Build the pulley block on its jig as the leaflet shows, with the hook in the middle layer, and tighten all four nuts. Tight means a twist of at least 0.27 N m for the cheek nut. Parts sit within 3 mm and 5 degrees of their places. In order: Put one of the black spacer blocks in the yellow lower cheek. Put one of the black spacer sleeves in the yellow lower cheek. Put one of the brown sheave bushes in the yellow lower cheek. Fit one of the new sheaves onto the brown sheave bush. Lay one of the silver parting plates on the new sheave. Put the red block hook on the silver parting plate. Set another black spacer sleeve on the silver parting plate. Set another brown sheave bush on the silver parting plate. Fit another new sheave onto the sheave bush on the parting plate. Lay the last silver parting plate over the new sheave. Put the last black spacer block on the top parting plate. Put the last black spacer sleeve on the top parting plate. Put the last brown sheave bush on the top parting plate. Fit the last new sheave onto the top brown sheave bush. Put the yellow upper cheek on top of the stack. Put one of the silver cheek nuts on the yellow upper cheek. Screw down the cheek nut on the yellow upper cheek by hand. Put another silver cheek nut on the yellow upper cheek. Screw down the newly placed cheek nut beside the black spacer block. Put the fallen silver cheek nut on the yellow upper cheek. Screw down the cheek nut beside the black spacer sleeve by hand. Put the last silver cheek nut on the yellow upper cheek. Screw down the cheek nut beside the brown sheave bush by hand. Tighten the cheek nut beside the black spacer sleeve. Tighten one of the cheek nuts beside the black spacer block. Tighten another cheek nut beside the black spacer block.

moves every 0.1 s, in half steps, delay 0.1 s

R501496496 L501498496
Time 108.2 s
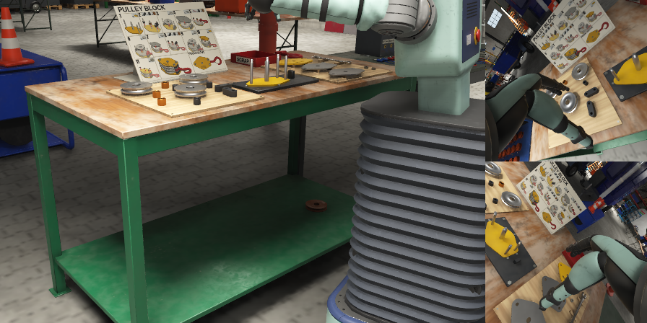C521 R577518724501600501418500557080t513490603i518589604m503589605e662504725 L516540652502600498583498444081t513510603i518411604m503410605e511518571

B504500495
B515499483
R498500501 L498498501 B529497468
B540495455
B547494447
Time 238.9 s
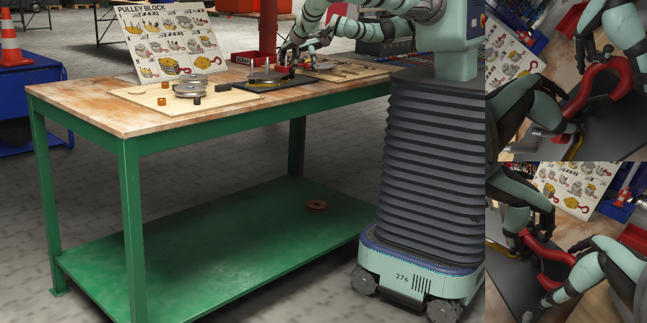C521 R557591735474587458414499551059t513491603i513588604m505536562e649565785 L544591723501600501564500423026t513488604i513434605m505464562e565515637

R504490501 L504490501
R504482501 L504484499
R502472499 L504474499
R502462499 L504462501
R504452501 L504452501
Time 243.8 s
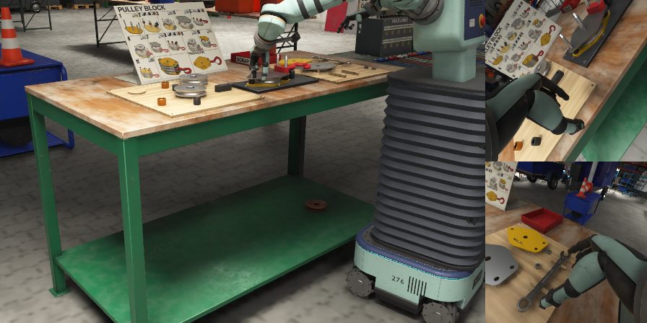C521 R616568811465585461426500567059t513491603i513589604m505536562e717555821 L510583636500600497543497410026t513488604i513434605m505464562e581511604

B505559476
B505560475
B505560475
B505556477
B505550480
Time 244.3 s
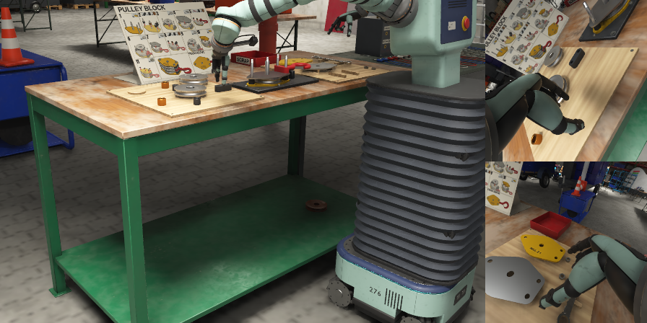C521 R602568794462586465433500574059t513491603i513589604m505536562e705555795 L480584629500600498534498406026t513488604i513434605m505464562e550511592

B504541484
B502529488
B501516493
hold
hold
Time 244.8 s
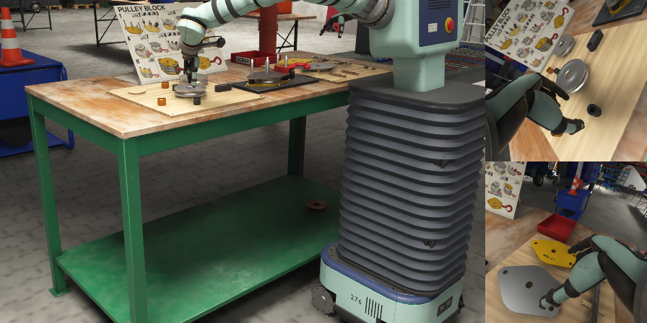C521 R592568784461586468437500578059t513491603i513589604m505536562e697555780 L461585627500600498529498404026t513488604i513434605m505464562e530511586

hold
hold
hold
hold
hold
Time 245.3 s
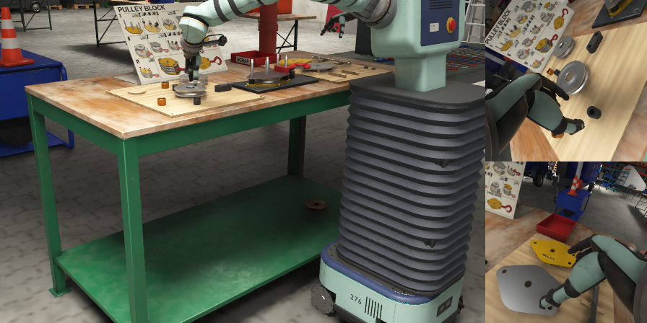C521 R593568785460586467437500578059t513491603i513589604m505536562e696555780 L462584628500600497529497404026t513488604i513434605m505464562e530511586

hold
hold
hold
hold
Lt499503500i500496499m500499502
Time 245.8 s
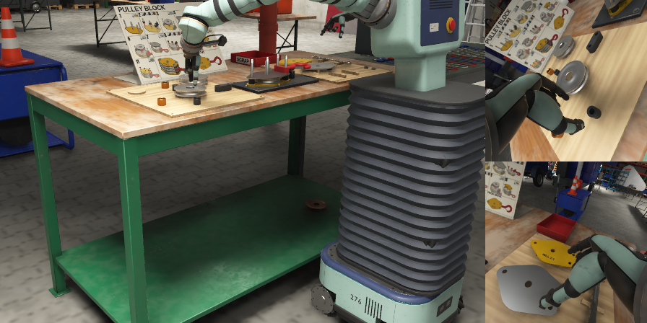C521 R593568785460586467437500578059t513491603i513589604m505536562e696555780 L462584628500600497529498404026t513488604i513434605m505464562e530511586

Lt499515500i500483497m499494515
Lt499530496i503468492m498471533
Lt499536488i505463486m498445531
Lt500530485i505472487m499434515
Lt500517487m500453499
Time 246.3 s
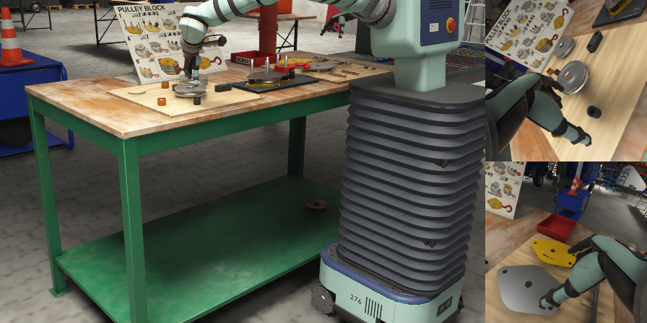C521 R593568785460586467437500578059t513491603i513589604m505536562e696555780 L462584627500600497529498404078t512514602i515405599m503441593e530511586

Li501494496m500473492
Lt501503497
hold
hold
hold
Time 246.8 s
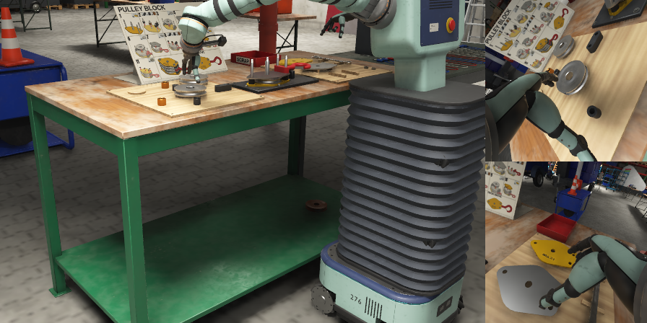C521 R593568785460586467437500578059t513491603i513589604m505536562e696555780 L462584627500600497529498404081t513531589i518390590m503389591e530511586

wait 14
L506500499t500499501i500502501m500501501
L510504500t500494506i500508506m500507506
L512508501t500489508i500512509m500512509
L512512503t500489508i500511509m500512509
L514516503t500492505i500512508m500512508
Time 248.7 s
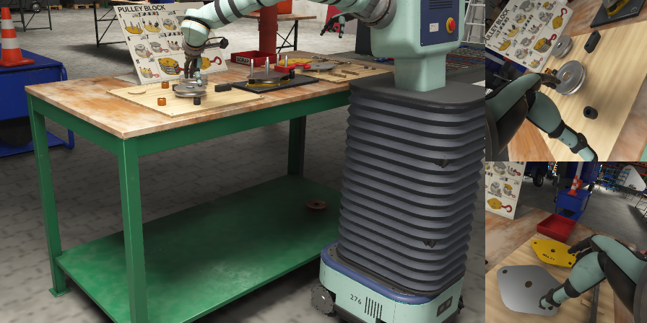C521 R593568785460586467437500578059t513491603i513589604m505536562e696555780 L464586628500600497529498404081t513523596i518400598m503399599e530511586

L516516504t500495503i500513507m500512507
L516516502t500497502i500515506m500512505
L510510500t500495502i500513503m500512502
Lt500494503i500509501m500512500
Lt499492504i500510500m500512500
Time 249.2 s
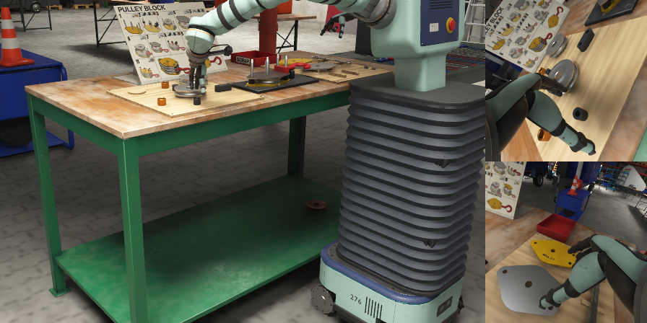C521 R593568785460586467437500578059t513491603i513589604m505536562e696555780 L466591628500600497529498404081t513516601i518418606m503415605e530511585

Lt499491503i500511500m500512500
Lt500489502i500512500m500512500
Lt500491501i500506500m500507500
L504496499t500489500i500505500m500505500
Lt500487500m500503500
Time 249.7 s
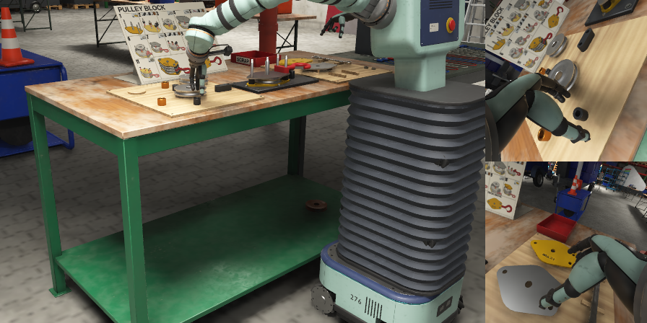C521 R593568785460586467437500578059t513491603i513589604m505536562e696555780 L467591628500600497529498404056t513501604i518432605m503432605e531511585

Lt500487500m500503500
Lt500496501i500503500
Lt501490500i500508499m500505499
Lt500497500i500501500m500501500
L504496501t500491499i500504500m500502500
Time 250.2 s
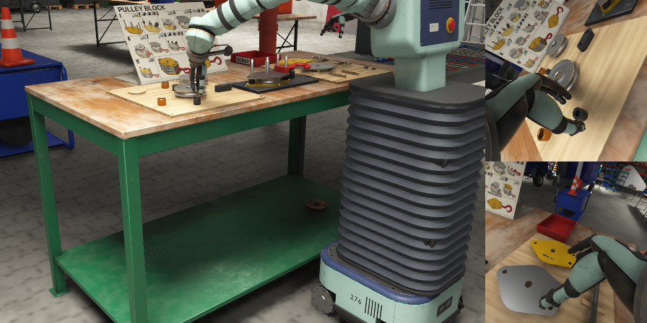C521 R593568785460586467437500578059t513491603i513589604m505536562e696555780 L467591628500600497529498404036t513486605i518439605m503436605e531511585

R503498503 L505496503t500501500i500496501m500498501 B500502500
R507498506 L505496505i500497500 B499503500
R507496504 L505496505t500503500m500498500 B499504500
R507496504 L509496506 B499505500
R508496508 L510496509 B499506500
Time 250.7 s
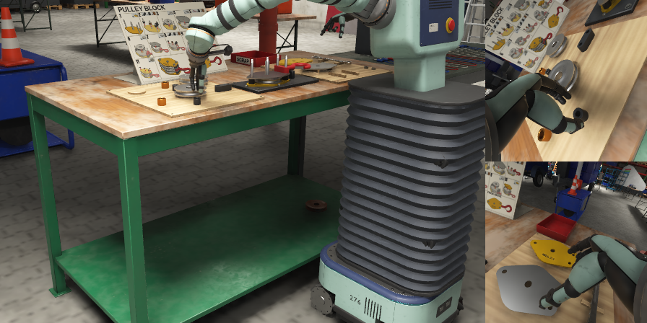C521 R593568785460586467437500578059t513491603i513589604m505536562e696554779 L466590629500600497529498404039t513487605i518435605m503435605e530511584

R510498511 L510496511 B498506500
R511498513 L511496513 B498507500
R515496514 L513496513 B498509500
R515496516 L515498516 B498510500
R513498515 L515498516 B497510500
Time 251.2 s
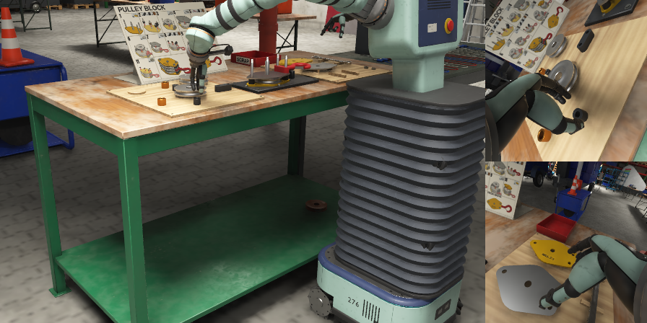C521 R593568785460586467437500578059t513491603i513589604m505536562e696554775 L467590629500600497529497404040t513487604i518435605m503434605e528511580

R514498518 L516496518 B497511500
R518498519 L516494518 B497512500
R518498521 L518496521 B497513501
R518496521 L517498523 B497513501
R517496523 L517498523 B497514500
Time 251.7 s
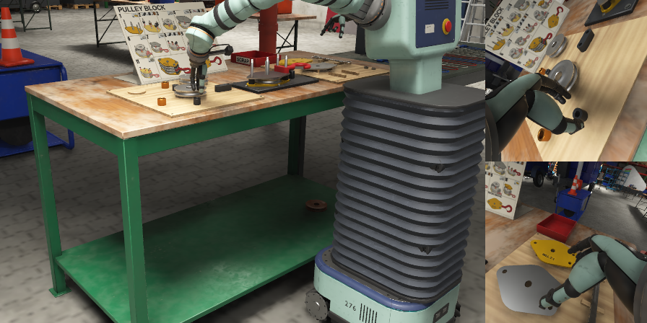C521 R593568785460586467437500577059t513491603i513589604m505536562e696552769 L467590629500600497529497404040t513487604i518435605m503434605e525511574

R519498523 L519496523 B496515500
R521498523 L521496523 B496515500
R521496523 L521496523 B496515500
R521496525 L521496525 B496515500
R521498525 L520496527 B496516500
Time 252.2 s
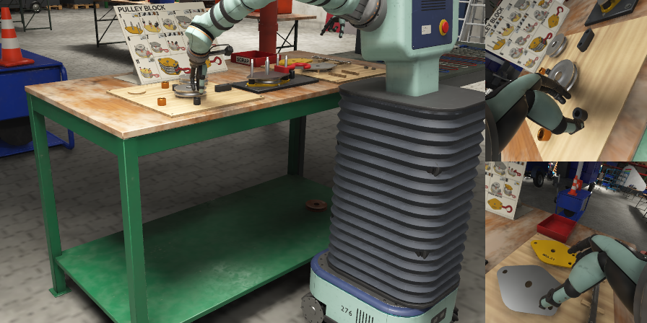C521 R593568785460586467437500577059t513491603i513589604m505536562e694551761 L467591628500600497529497404040t513487604i518435605m503434605e521510567

R523498526 L522496528 B497516500
R521498525 L521498525 B497516500
R520498527e503506497 L520496527 B496516500
R523498526 L523496526 B496516500
R523496524 L523496526 B496516501
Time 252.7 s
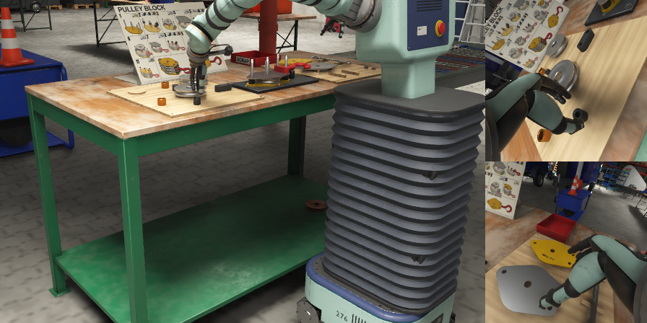C521 R593568785460586467437500577059t513491603i513589604m505536562e690550751 L467590629500600497529497404040t513487604i518435605m503434605e513508560

R521496525 L521496525 B496516501
R521498525 L520496527500500500500 B496516500
R521498525 L520498527 B496516500
R521498525 L521498525 B496516500
R519498523 L519496523 B496515500
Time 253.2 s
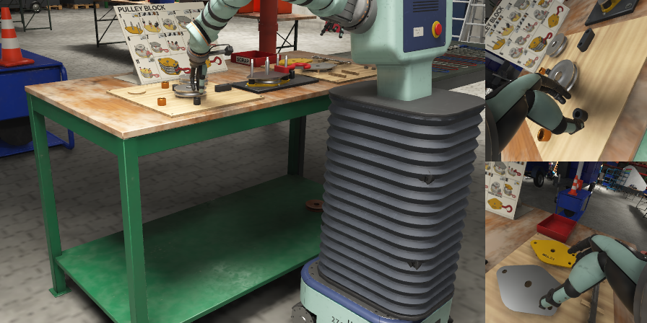C521 R593568785460586467436500577059t513491603i513589604m505536562e686550744 L467590629500600497529497404040t513487604i518435605m503434605e505507555

R520496521 L519496523 B497514500
R520496521 L519496523 B497513500
R517498523 L517496523 B497513500
R516498520 L518498519 B497513500
R516498518 L516498518 B497512500
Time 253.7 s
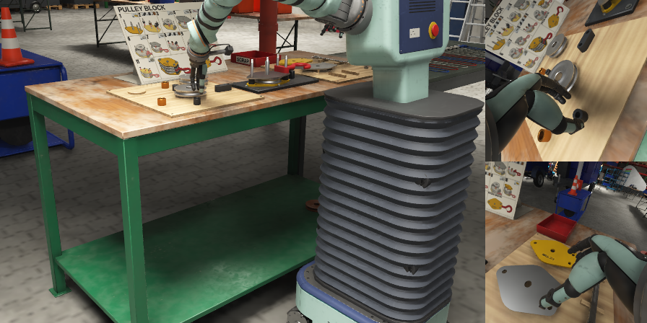C521 R593568785460586467437500577059t513491603i513589604m505536562e681549738 L467590629500600497529497404040t513487604i518435605m503434605e499507552

R515496516 L514496518 B497511500
R515496516 L513496515 B497510501
R513498515 L513498515 B498509500
R511498513 L513496513 B498508500
R509498512 L511496513 B498508500
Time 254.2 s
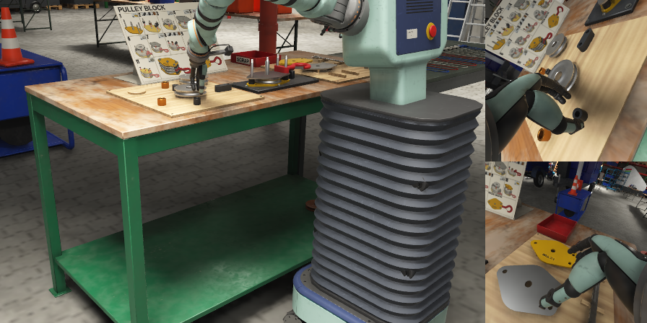C521 R593568785461586467436500577059t513491603i513589604m505536562e677549733 L467590629500600497529497404040t513487604i518435605m503434605e494507549

R510496509 L510496511 B498507500
R509496506 L507498506 B499506500
R507498506 L507498506 B499504500
R505498505 L507498506 B499503500
R505498503 L505496503 B499502500
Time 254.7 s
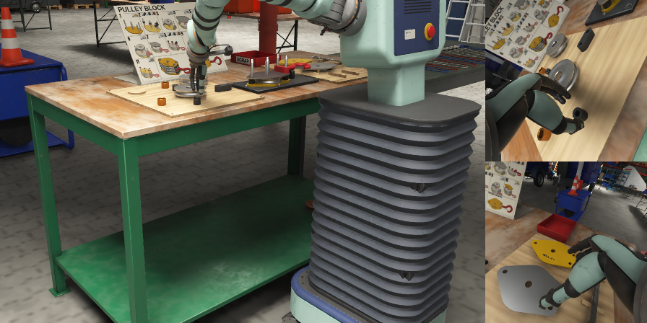C521 R593568785461586467436500577059t513491603i513589604m505536562e675549731 L467591629500600497529497404040t513487604i518435605m503434605e491507548

B500502500
L502496500
hold
hold
hold
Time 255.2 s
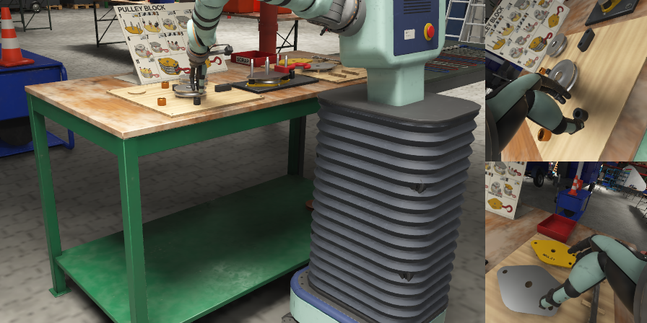C521 R593568785461586467437500577059t513491603i513589604m505536562e675549731 L467590629500600497529497404040t513487604i518435605m503434605e490507548

hold
hold
hold
hold
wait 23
L501500496500514500500
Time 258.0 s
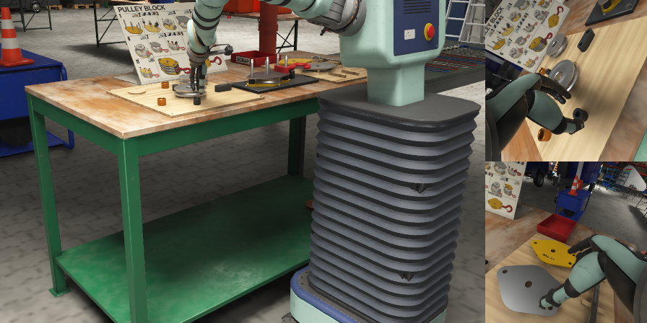C521 R593568785460586467437500577059t513491603i513589604m505536562e675549731 L467590629500600497529497404040t513487604i518435605m503434605e490507548

L499502496500526500500
L497504497500530500500
L499504498500532500500
L499504498500532500500
L499504498502530500500
